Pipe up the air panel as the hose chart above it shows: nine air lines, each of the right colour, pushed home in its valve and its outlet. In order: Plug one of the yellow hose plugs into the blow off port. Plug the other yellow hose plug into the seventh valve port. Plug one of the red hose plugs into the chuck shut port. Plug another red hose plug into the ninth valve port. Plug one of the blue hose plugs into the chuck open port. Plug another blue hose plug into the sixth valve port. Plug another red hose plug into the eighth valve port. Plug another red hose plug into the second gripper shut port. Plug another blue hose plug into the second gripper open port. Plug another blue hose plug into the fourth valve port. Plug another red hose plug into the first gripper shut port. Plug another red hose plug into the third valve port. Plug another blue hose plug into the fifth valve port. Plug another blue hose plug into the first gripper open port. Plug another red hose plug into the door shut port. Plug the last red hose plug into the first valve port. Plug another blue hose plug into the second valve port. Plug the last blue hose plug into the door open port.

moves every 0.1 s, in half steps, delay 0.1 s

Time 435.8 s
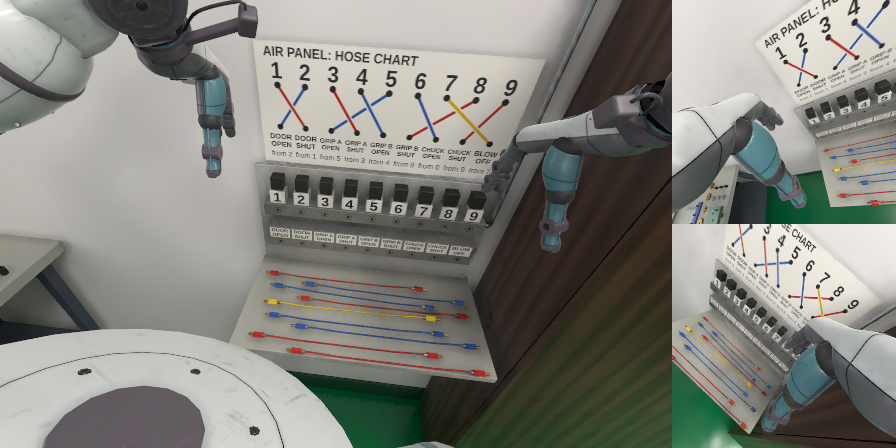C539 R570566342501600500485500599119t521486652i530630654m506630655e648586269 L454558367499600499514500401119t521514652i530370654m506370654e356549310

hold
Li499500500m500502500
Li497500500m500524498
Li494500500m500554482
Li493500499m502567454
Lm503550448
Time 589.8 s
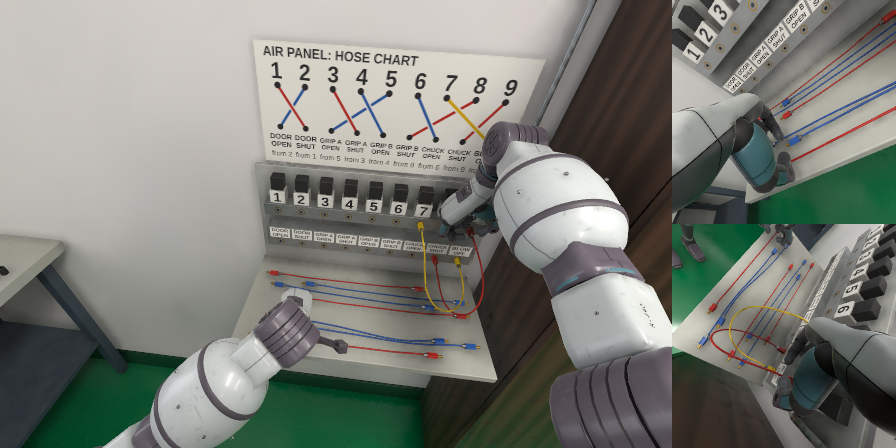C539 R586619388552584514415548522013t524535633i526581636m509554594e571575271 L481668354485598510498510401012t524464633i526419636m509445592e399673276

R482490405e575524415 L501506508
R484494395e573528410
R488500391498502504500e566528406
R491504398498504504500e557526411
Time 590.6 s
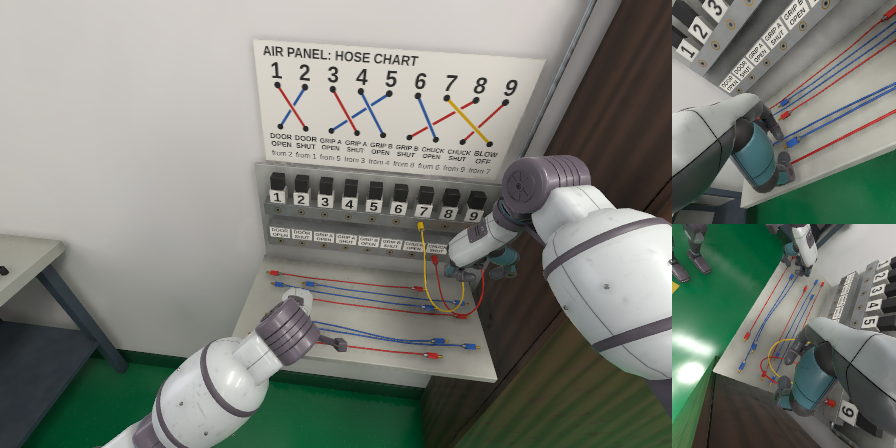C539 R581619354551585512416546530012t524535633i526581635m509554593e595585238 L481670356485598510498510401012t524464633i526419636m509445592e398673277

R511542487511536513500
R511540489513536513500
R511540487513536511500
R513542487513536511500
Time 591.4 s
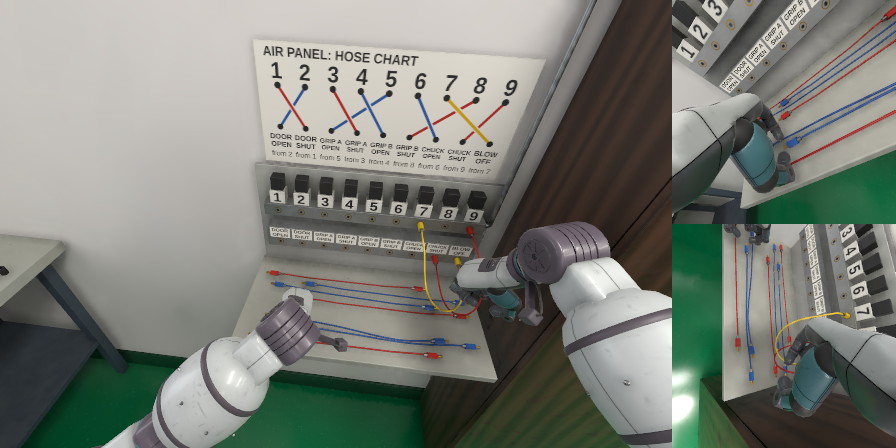C539 R585636347541591503438525574012t524535633i526581635m509554593e599598220 L481670356485598510498510401012t524464633i526419636m509445592e398673277

R511540487513534511500
R511542487513536511500e503524455
R511542487513536511500
R511540487515536510500
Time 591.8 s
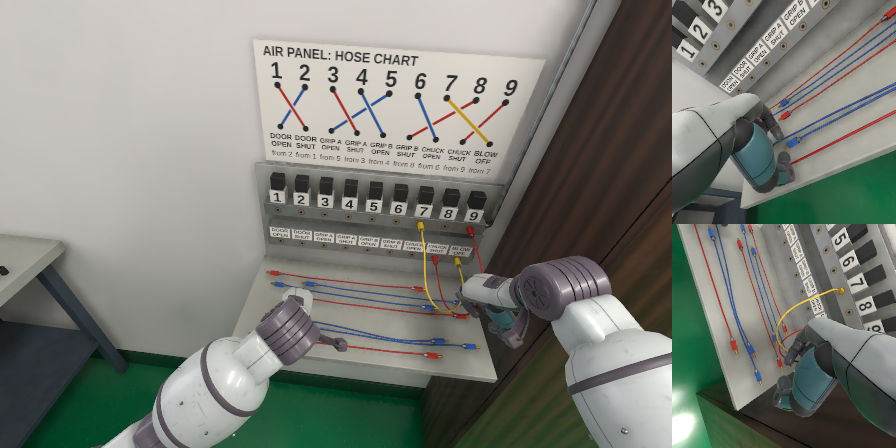C539 R587645345534594502458513590012t524535633i526581635m509554593e600604212 L481670356485598510498510401012t524464633i526419636m509445592e398673277

R510542485513536511500
R512542485513536511500
R511542487513534511500
R511544487513534511500
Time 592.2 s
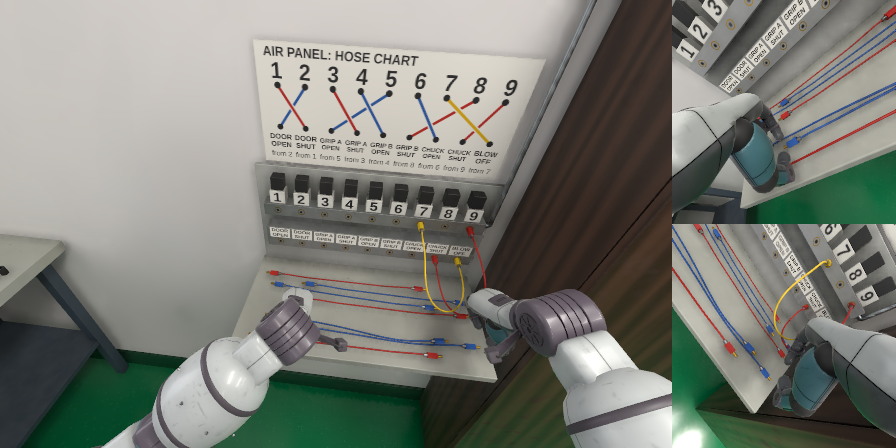C539 R589653342527596503482502598012t524535633i526581635m509554593e599610204 L481670356485598510498510401012t524464633i526419636m509445592e398673277

R513542487513536509500
R511542489513534509500
R510544501511528507500
R507544511507520505500
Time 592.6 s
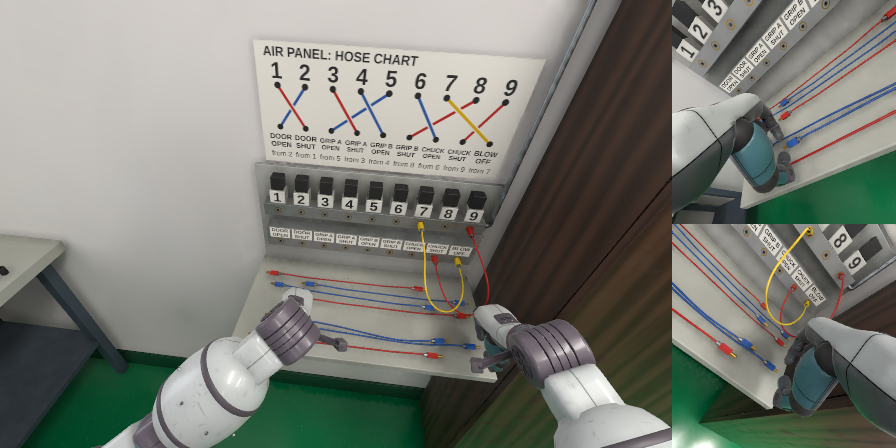C539 R591662339521598506507493599012t524535633i526581635m509554593e596617197 L481670356485598510498510401012t524464633i526419636m509445592e398673277

R506536519504512502500
R502528520
R501514512
R500504504500500500500
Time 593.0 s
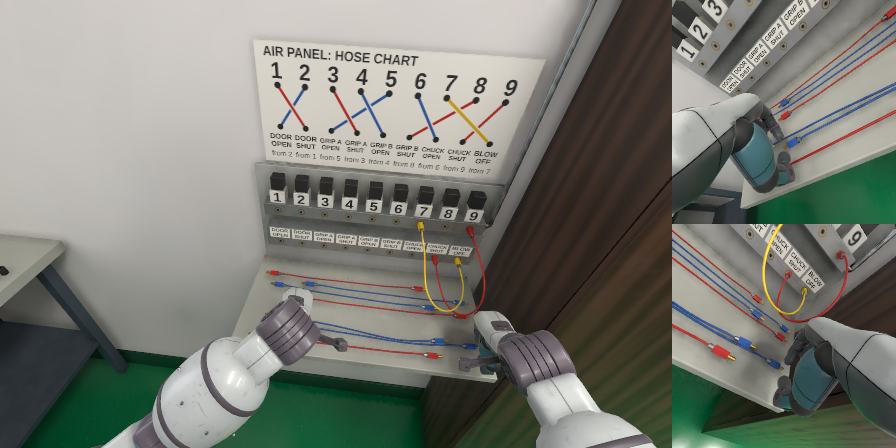C539 R593669343518598507517490598012t524535633i526581635m509554593e593622199 L481670356485598510498510401012t524464633i526419636m509445592e398673277

hold
hold
Le495498507
Le477488531
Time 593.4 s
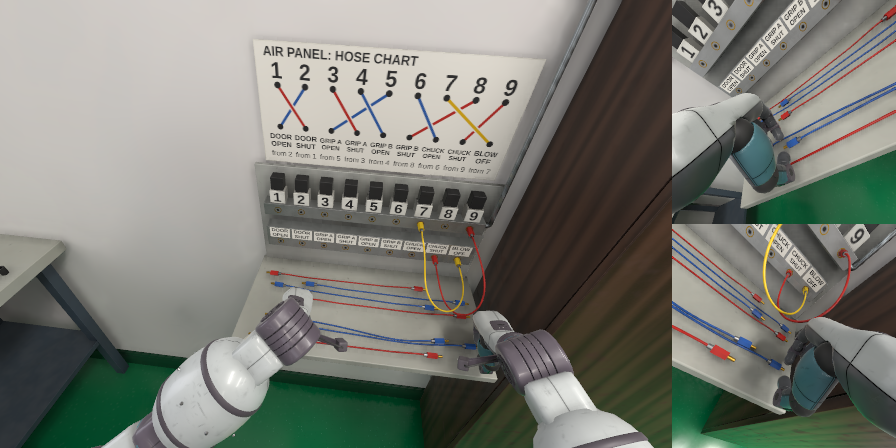C539 R593670343518598507517490598012t524535633i526581635m509554593e593623200 L481670356485598511498510401012t524464633i526419636m509445592e398673277

Le460476557
Re504494500 Le451466570
L500500502e453460570
Le457458569
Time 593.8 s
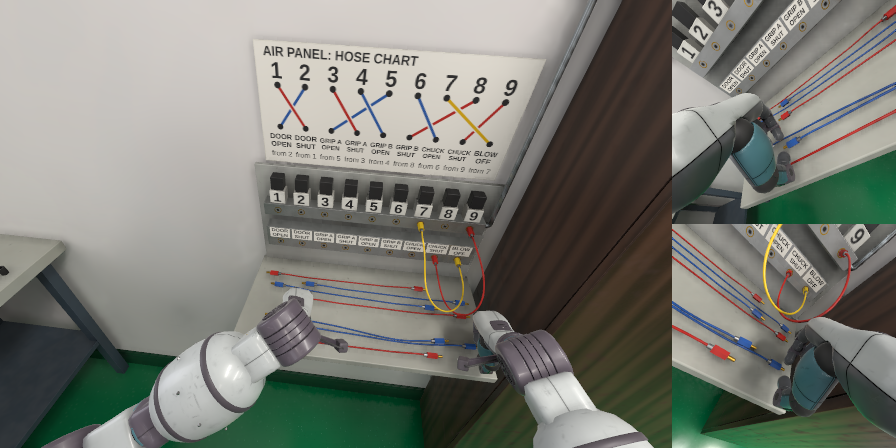C539 R593670343518598507517490598012t524535633i526581635m509554593e593623200 L481670356484598511498511401012t524464633i526419636m509445592e392669286

Le461456567
Le463454566
Le467450564
Le472452555
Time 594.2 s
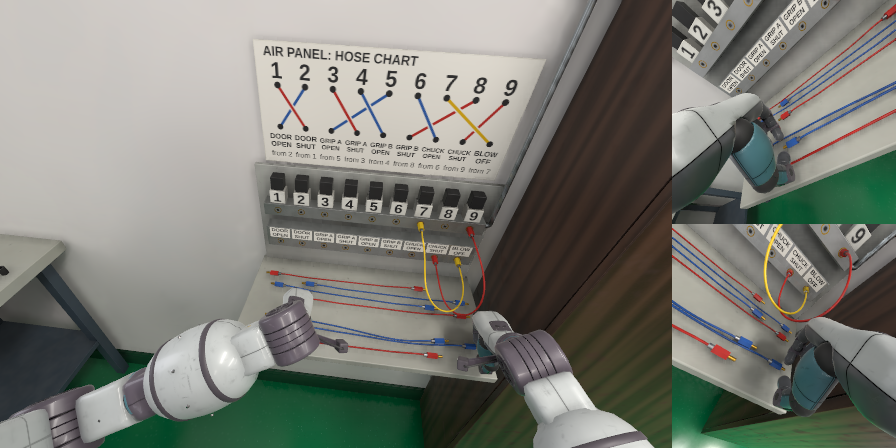C539 R593670343519598507517490598012t524535633i526581635m509554593e593622200 L481670356484598511498511401012t524464633i526419636m509445592e383660300

hold
hold
hold
L500498500
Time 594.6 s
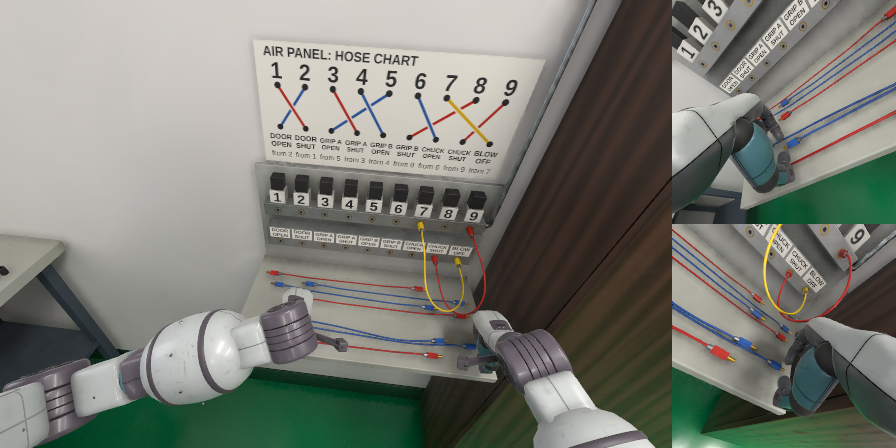C539 R593670343518598507517490598012t524535633i526581635m509554593e593622200 L481670356484598511498510401012t524464633i526419636m509445592e380654307

hold
hold
R495506509t500501500i500498500 L505504508t500497500i501502500
R490510519498500500500t500504500i501496500 L514510515t500498499i500501499
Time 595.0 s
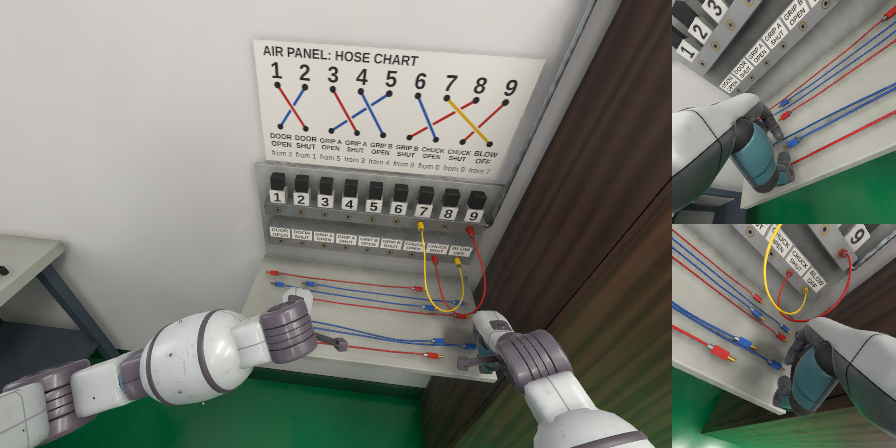C539 R593670343519598507517490598012t524535633i526581635m509554593e593622200 L481670356485598510498510401012t524464633i526419636m509445592e380654307

R483518530496500500500 L521518522500498500500t500496499i501504499m500500499e517498508
R482522534494502501500t500499500i500499500 L523524526t499500500i500502500m500500501
R485528524t500502499i500498499m500500498 L514526521t500502500i500501500
R493524511t500500501i500499500m499500500 L507526511500500500500t500498499i500503499m500500499
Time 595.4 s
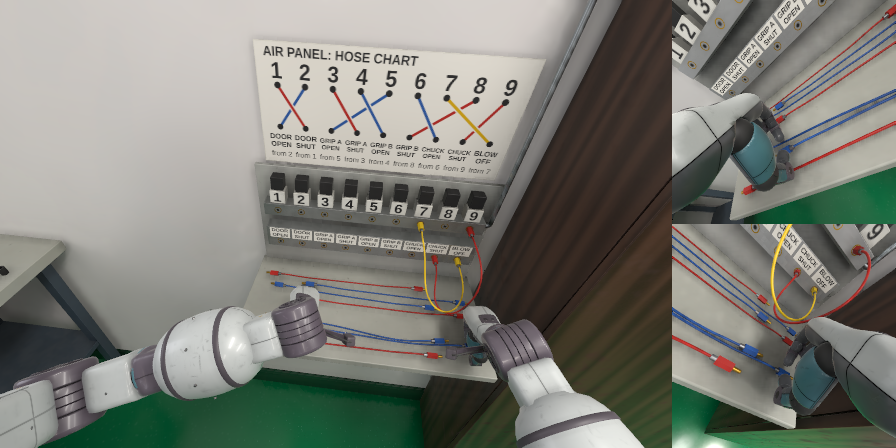C539 R589674349518598504518493598008t524538633i526577635m509554593e591624206 L485674360484598510499510401007t524462633i526422635m509446593e383653308

R498516502t500499500m499500500 L503518508498500500500t500500501i500501500m499500500
R500510500t500503499i500496499m500500498 L503510510496500500500t501500500i500501500
R500506500t499500500i499500500m500500501 L502504516496500500500t501497499i501504499m500500499
Rt500504499i500498499m501500499 L502504514t500499500i500500501m500500501
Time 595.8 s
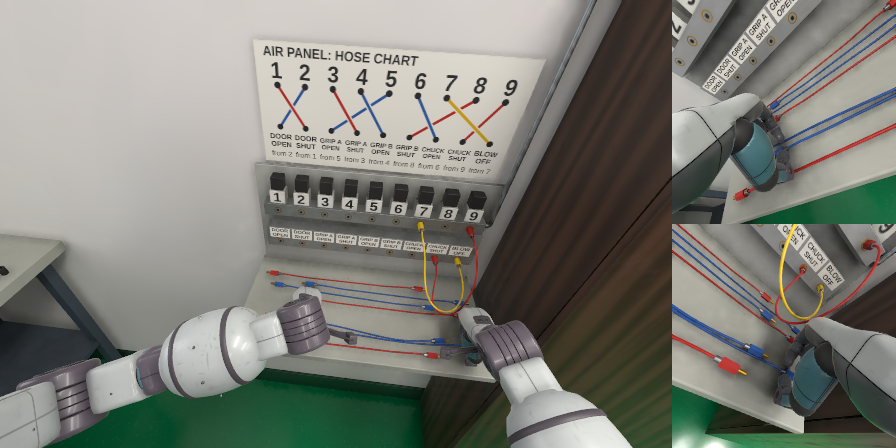C539 R589677349518598504518493598006t524539632i527575634m508554591e589626208 L486677362484598508499508400007t524462633i526423635m508446593e384654308

Rt500500501i500502501m500500502 L501502508498500500500t500498500i500502500m501500500
Lt499500501i499498501m500500501
hold
L500500500
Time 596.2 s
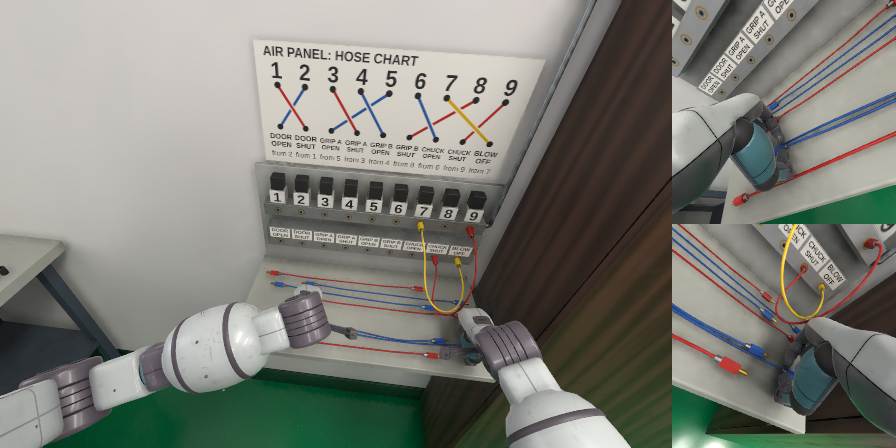C539 R589677350518598504518493598005t524540633i527576635m508554593e589626208 L486678364483598507499507400005t524460633i526424635m509446593e385653308

Rt500502500i500498500 Lt500498500i500502500
R500502500t500505500i500495500 Lt500495500i501505500
Rt500505500 Lt500495500
Rt500504500i500495500 Lt500496500i501505500
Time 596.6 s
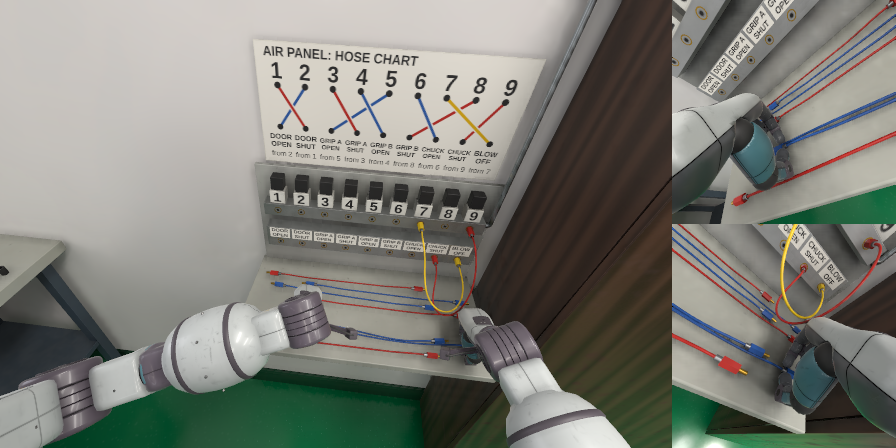C539 R589677350518598504518493598001t524542633i527574635m508554593e589626208 L486678364483598507499507400001t524458633i527426636m508446593e385653308

Rt500501499i500498499 Lt500501499i500501499
Rt501503498i501496498m500500497 Lt501497498i501505497m500500499
R500500500m500500496 L500500500m500500496
R500494500 L500492500
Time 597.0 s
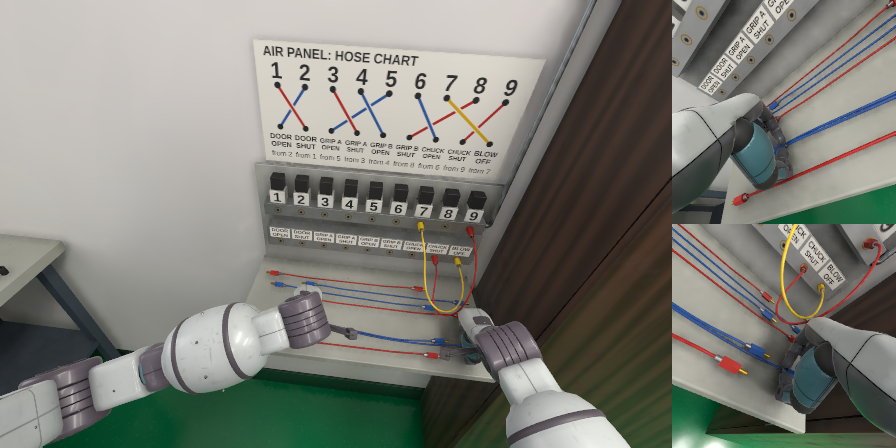C539 R589677350518598504518493598000t524543633i527572635m508554592e589626208 L486678364483598507499507400000t524457633i527428635m508446592e385653308

R500486500m500500496 L500484500m500500496
R500476500t500503499i500496498 L500476502t500496499m500500497
R500472500t500504499m500500496 L500474500i500505498m500500496
R500480500t500503499m500500496 L500482500m500500496
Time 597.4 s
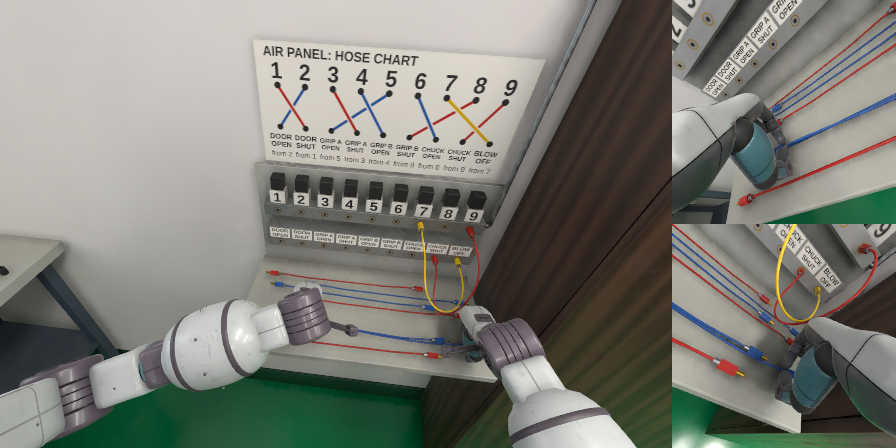C539 R589674349518598504518493598000t524544633i527572635m508554587e589625208 L486674364483598507499507400000t524456633i527428635m508445587e385653309

Rm500500496 Lt500497499i500504499m500500496
Rm500500496 L500500500i501504498m500500496
R500500502
Rm500501497 Lm500499497
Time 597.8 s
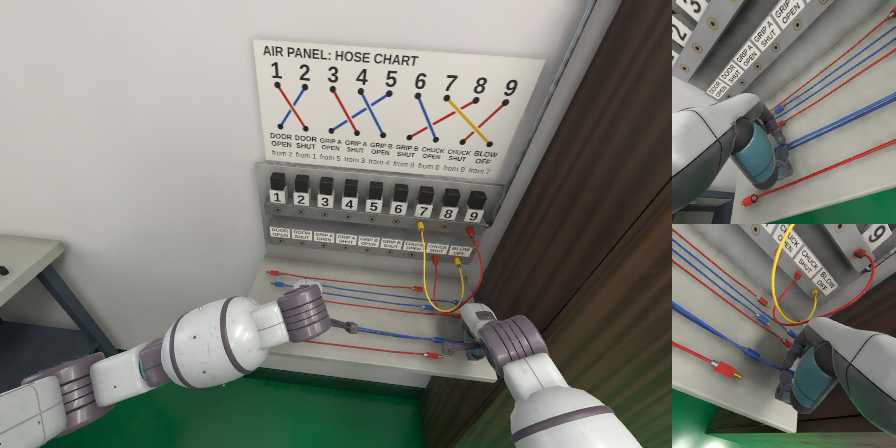C539 R589673349518598504518493598000t524544633i527572635m508555582e590624208 L486673364483598507499507400000t524457633i527429636m508445582e386653310

hold
R500492500 L500494498
R500480498 L498480498
R496460496500496500500 L496460498500504500500e496486517
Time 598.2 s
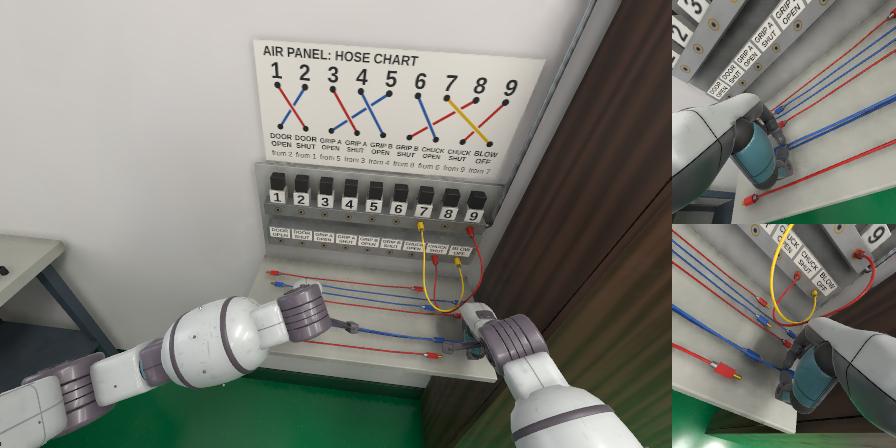C539 R589672350518598504518493598000t524544633i527572635m508556580e590624208 L486672364483598507499507400000t524457633i527429636m508444580e386653310

R489444493500490500500 L493444495500512500500e488478523
R483436492500480500500t500504499i501495498m500500499 L489436493500520500500e477474525
R477438492500470500500t500505498 L485438492498528500500
R473442495498464500500t500506498i501494497 L483444494498536500500t501495498i501505497m500500499
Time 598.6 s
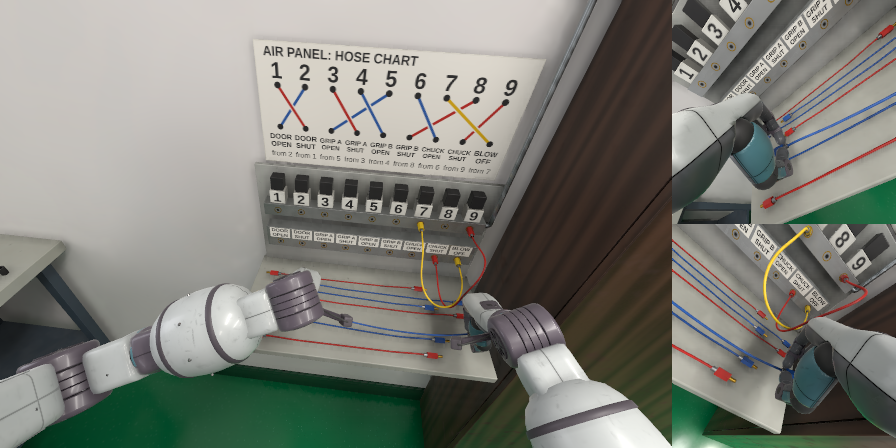C539 R586660348518598506508492599000t524544633i527572636m508556579e593620207 L484661363484598509489507401000t524456633i527429636m508444580e384649313

R469446495498460502500t501507497i502492496 L485446496500540498500i501506497
R468446501498460500500t501508497 L496454496502540496500t501494497
R464446506498462498500i502491495 L512466497503538492500t500493497i501507496
R459448515496462496500e507466531 L532478499505538489500t500492496i501508495
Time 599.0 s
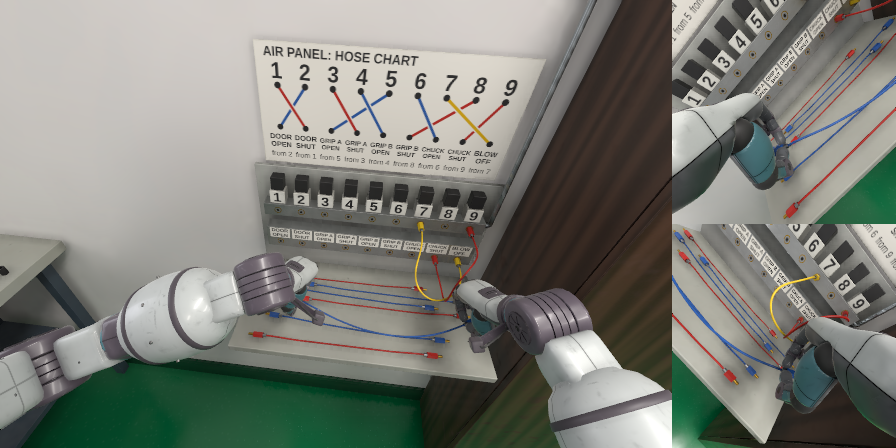C539 R580649348517598510481493598000t524545633i528572636m508556579e597613206 L483650362488598514462508408000t525456633i527429636m508444579e374643317

R458448521494462497500i501490495e505466544 L548488501506536485500t501492496
R456448525493464495500t501508496e499468550 L558492500508536481500t501491496i502509495
R454452523493464495500 L560498499508536481500
R454448523493464495500t501507497i502491496 L561494501510536481500e484494500
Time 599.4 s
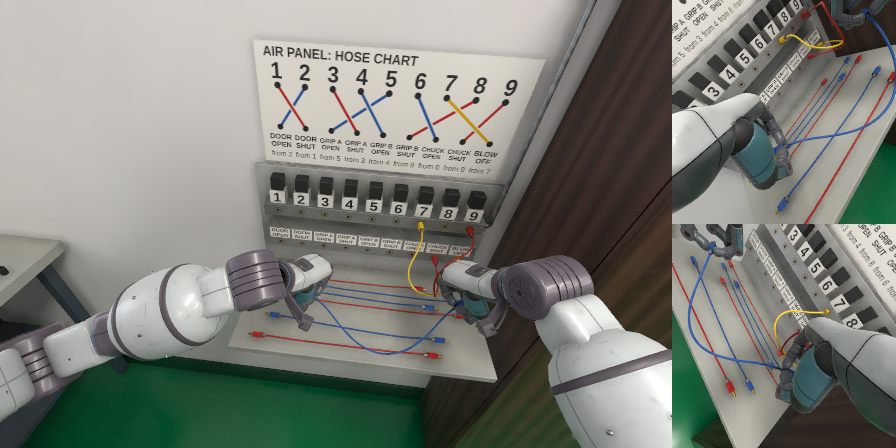C539 R571639352518598511456498590000t524545633i527572636m508556579e598607214 L493648362502598520441517421000t524456633i527429635m508444579e370642317

R456448523493464495500t501508497i502491495 L561496501510536481500
R456448523495464494500i502490495 L561498503510536479500
R456448525495464492500t501509496 L561498503508538479500
R456450525493464493500 L561498503508538479500
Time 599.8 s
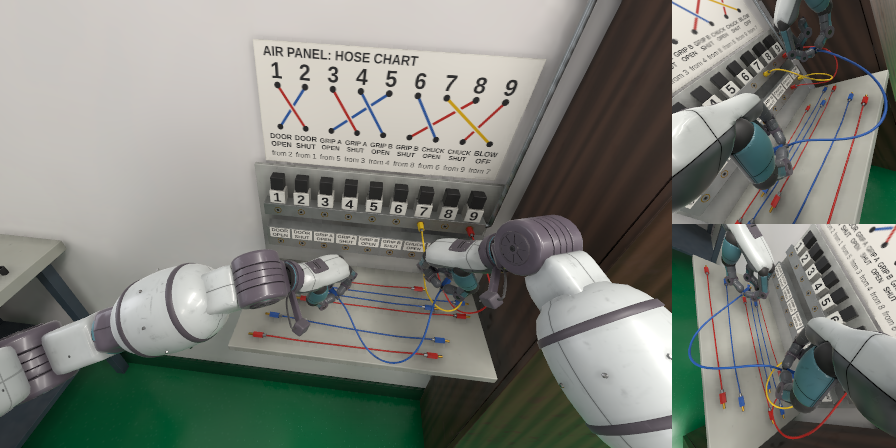C539 R562628357520597513434503575000t524545633i527572636m508556579e596601225 L507647362520595524426530440000t524456633i527429636m508444579e369641318

R456450525493466493500 L561496503508536479500
R456450523493466493500 L561498503508536479500
R456448523495464492500 L561498503508536481500
R456448523495464494500 L561498505510536481500
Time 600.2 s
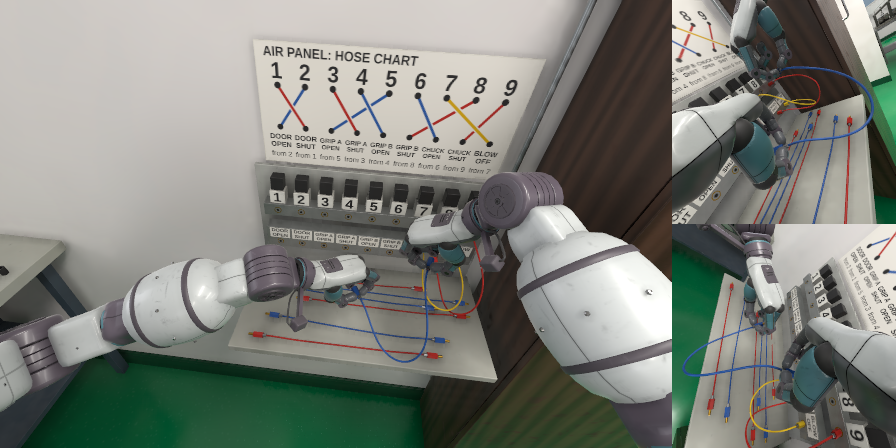C539 R553617362522597514418510556000t524545633i527572636m508556579e592595238 L520646362537590522418543462000t524456633i527429636m508444579e369639320

R456448523493466495500 L561500503508538481500
R458452525493466493500 L559498508508536481500
R461454526495468492500 L556496516506534481500
R469464528495474494500 L548498535504526483500
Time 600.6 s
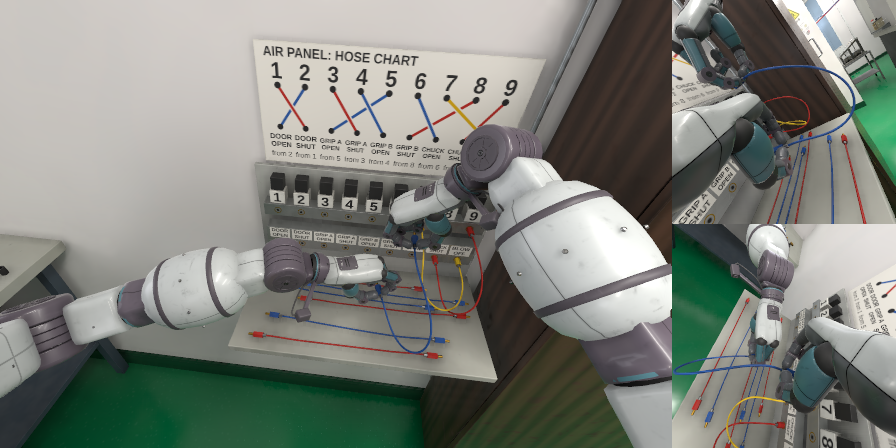C539 R544607367523596516407516533000t524545633i527572636m508556579e586588251 L533645363552584516417555487000t524456633i527429636m508444579e372631326

R481474532496484496500 L537498560503516490500
R494486537498492498500 L527500582501510494500
R500496538 L520502594
R504500534e483482524 L522506592
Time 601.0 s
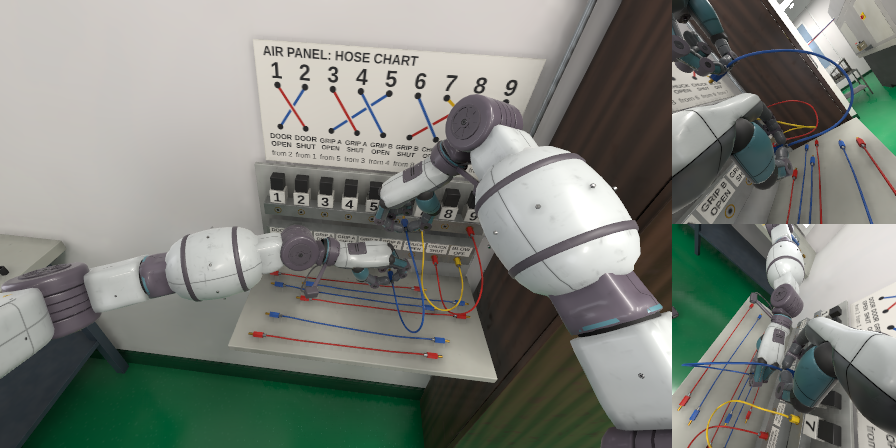C539 R541602374523596516404519523000t524545633i527572636m508556579e579582261 L541645375559580511420560497000t524456633i527429636m508444579e378620336

R503500528t501507497i501491495 L532512573
R504498516502500498500t501506497i501492495 L544518552500500500500
R501500506t500503499i500495497m500501499 L556524530498500500500
Ri501495497 L560528520498500500500e574510498
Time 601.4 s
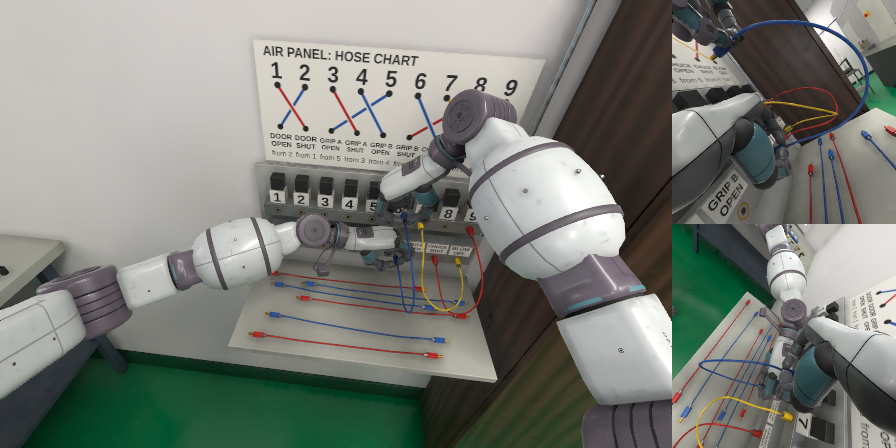C539 R541603379523596516405519523000t524545633i527572636m508556579e576579265 L548647389560579510420560498000t524456633i527429636m508444579e391622336

L560528516498500500500
L550526513
L537520506500500502500
L521508504500500502500
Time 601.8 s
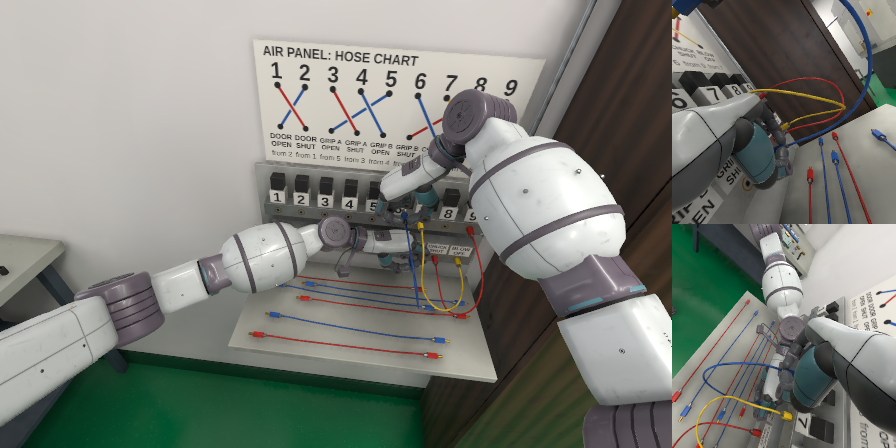C539 R542602379523596517405519523000t524545633i527572636m508556578e576579265 L559653392560580508420560497000t524456633i527429636m508444579e406624335

L508502501500500500500
Lt501495498i501507496m500500499
Lt500497499i500505497
hold
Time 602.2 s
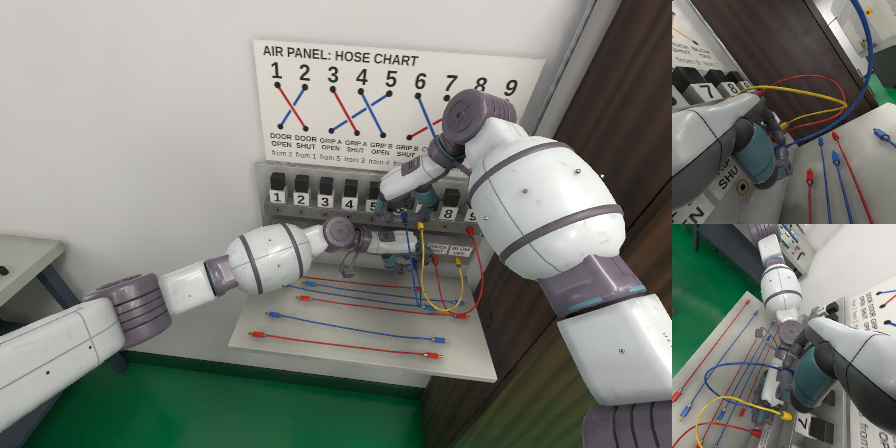C539 R541602378523596517405519523000t524545633i527572636m508556578e576579265 L561653392560580508420560497000t524456633i527429636m508444579e410624335

hold
hold
L499498506
L497494510502498500500
L497494510
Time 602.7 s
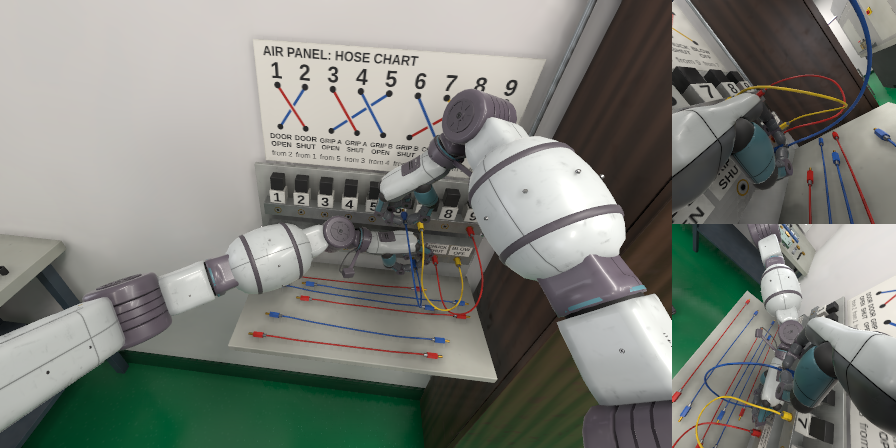C539 R541602379523596517405519523000t524545633i527572636m508556578e576579265 L561653392560580508420560497000t524456633i527429635m508444578e410624335

L499500508
hold
L500500502
L498498500
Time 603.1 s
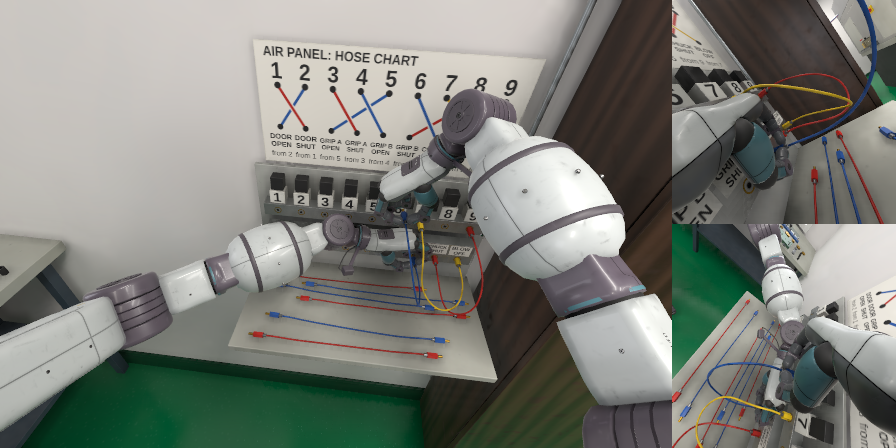C539 R541602379523596517405519523000t524545633i527572636m508556578e576579265 L561653394560580509420560497000t524456633i527429635m508444578e410624335

L496496500
L494496503
L494496503
L498500502
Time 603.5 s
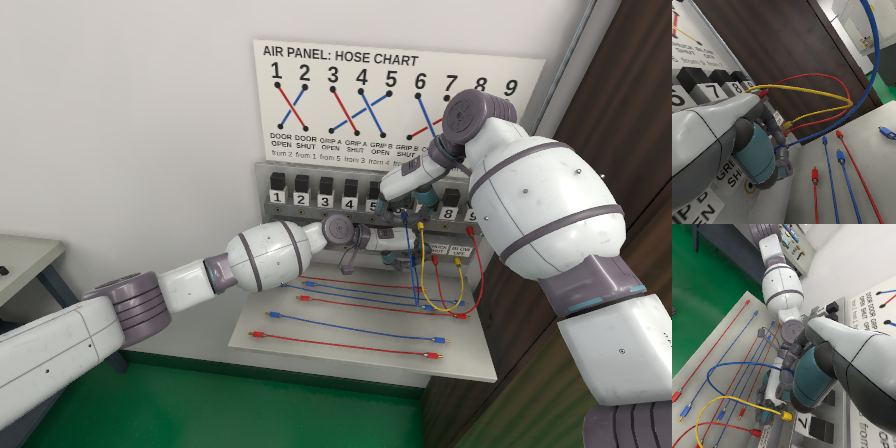C539 R541602378523596517405519523000t524545633i527572636m508556578e576579265 L560652394560580509420560497000t524457633i527429635m508444578e409624335

L504502500
L506506499t500495498i501506497
L508506499i501505497
L506506499
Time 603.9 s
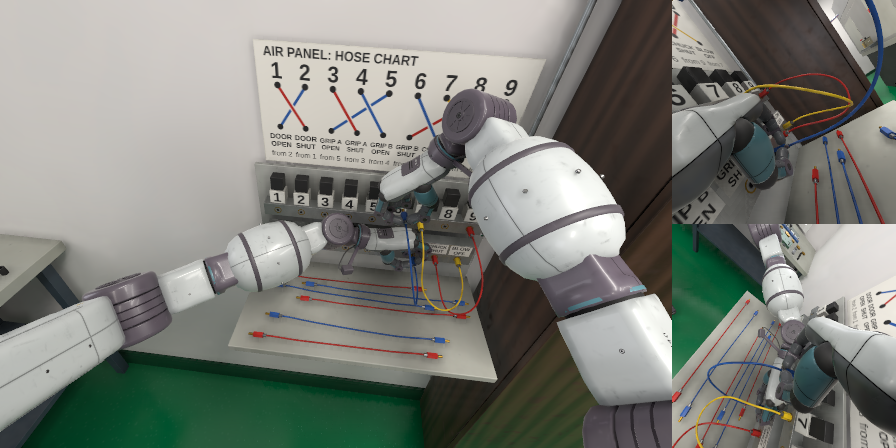C539 R541602379523596517405519523000t524545633i527572636m508556578e576579265 L560652395560580509420560497000t524457633i527429635m508444578e410624335

L506504499
L502502502i501505498
L498498502
L494496503
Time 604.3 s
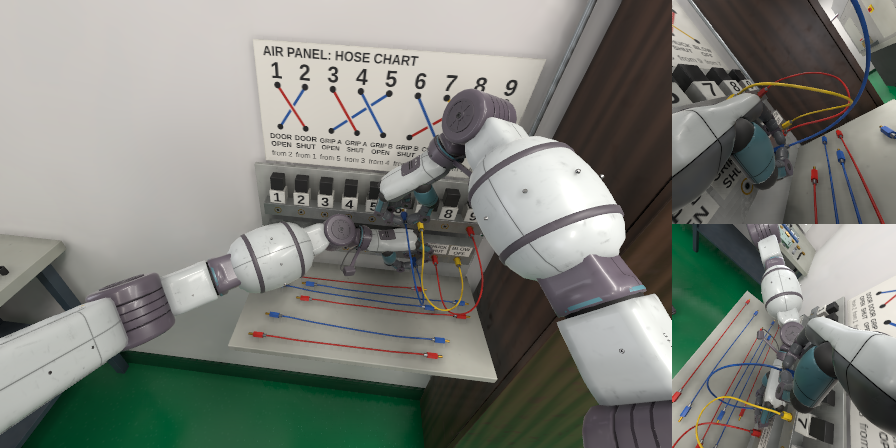C539 R541602379523596517405519523000t524545633i527572636m508556578e576579265 L561653394560580509420560497000t524456633i527429635m508444578e411624334

L494496503
hold
Li501505497
Lt501494498i501506497
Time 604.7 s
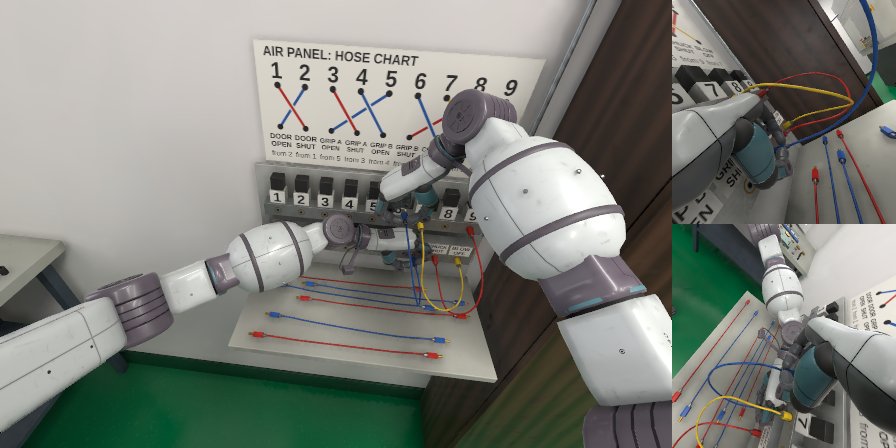C539 R541602378523596517405519523000t524545633i527572636m508556578e576579265 L561653395560580509420560497000t524456633i527429636m508444578e411624335

Lt501493497i501507496
Lt501492496i502509495
L498500504t501491496
L501500506i502510495
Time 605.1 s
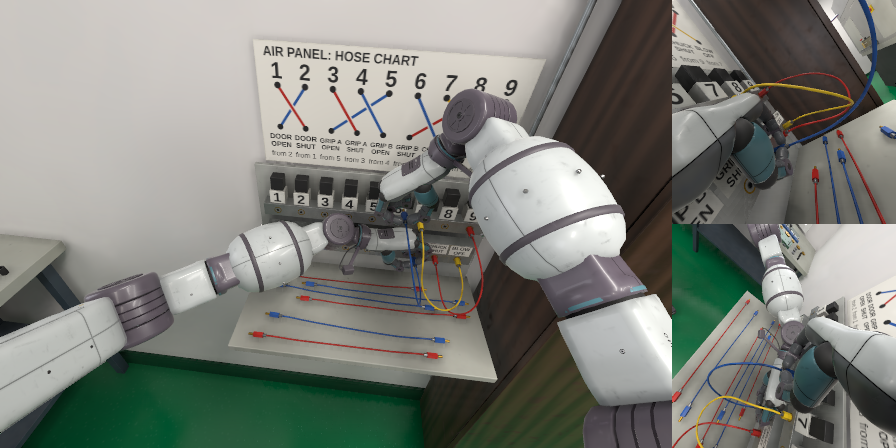C539 R541602378523596517405519523000t524545633i527572636m508556578e576579265 L561653395560580509420560497000t524456633i527429636m508444578e411624335

hold
hold
hold
hold
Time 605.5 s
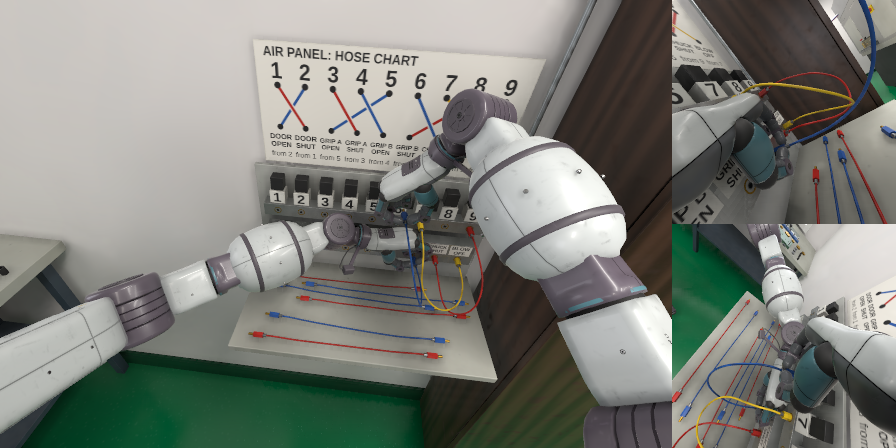C539 R541602378523596517405519523000t524545633i527572636m508556578e576579265 L561653395560580509420560497000t525456633i528430636m508444578e411624335

L497500508502498500500t501486493i502514492m500500501
L497498510506496499500t502484492i503516490
L493494513510492499500t501482491i503517489
L490490515514488498500i504517489e471488509
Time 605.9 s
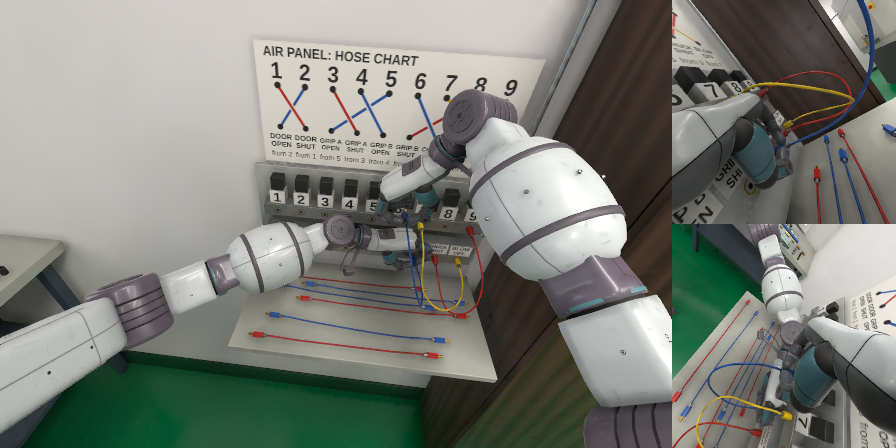C539 R542602378523596517405519523000t524545633i527572636m508556578e576579265 L561653395560579512420560498000t525456634i527430636m508444579e411624335

L486488516518486498500e467482514
L488488515518488498500e471482511
L490488515512492497500e481488508
L491492513e490494505
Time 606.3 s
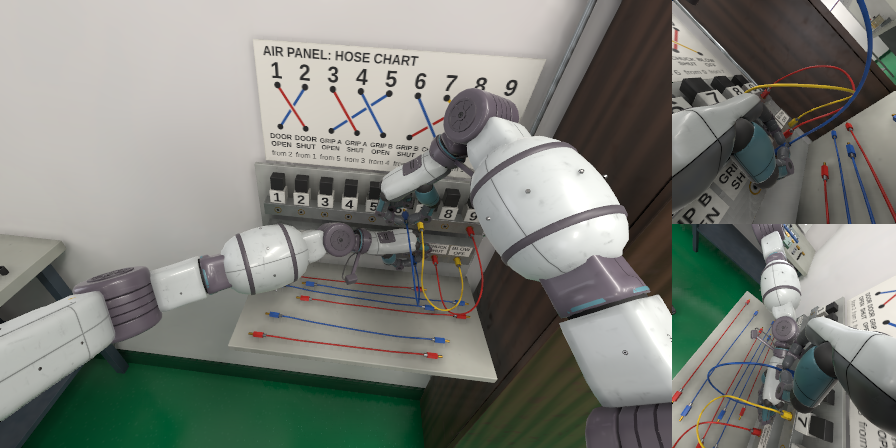C539 R542602378523596517405519523000t524545633i527572636m508556578e576579265 L560652396559577525421561498000t526456634i527429636m508444579e405622336

Le494498503
hold
hold
L493496509t500486493i503514492
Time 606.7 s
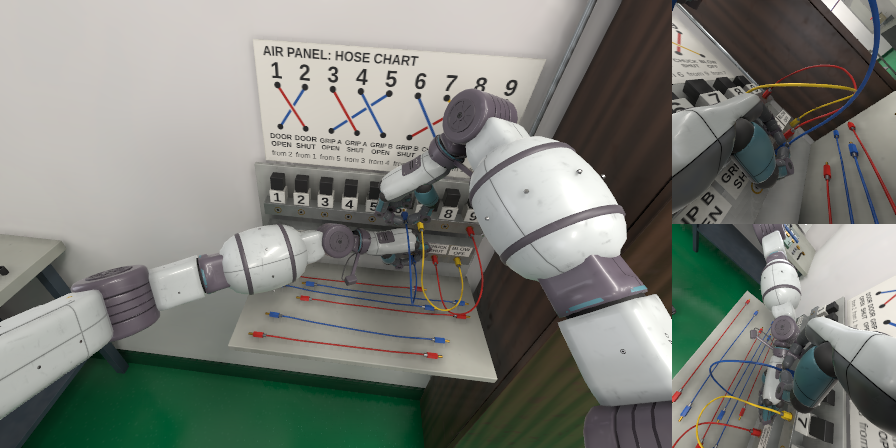C539 R542602378523596517405519523000t524545633i527572636m508556578e576579265 L560651397559576526421562498000t526456634i527429636m508444579e404622337

L495498507t500495498i501505498
L494498505t500501500i500499500
L496500500
L497502492494504501500t500501500
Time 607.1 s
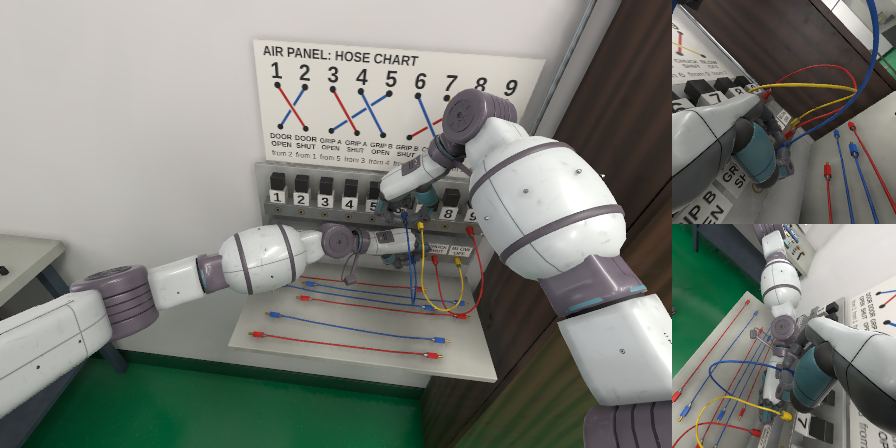C539 R541602379523596517405519523000t524545633i527572636m508556578e576579265 L559651397559576527422562498000t526457635i527428637m508444579e404621337

L500504482486508502500t500501500i500499500
L501502474482512502500t500504499i499497499
L501500474484512502500t500505499i499496499
L500500484490508501500t499502499m500501505
